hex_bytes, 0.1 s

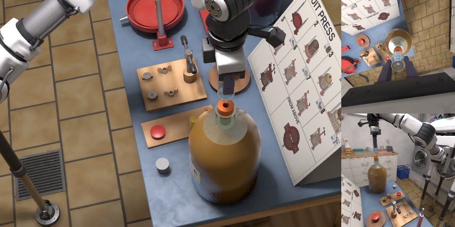R 49 879 664, 0 100 0, 9 0 -100, 33. Camera 1280, -6 83 56, 100 7 0

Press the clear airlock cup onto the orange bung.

80180084D800800800FF0
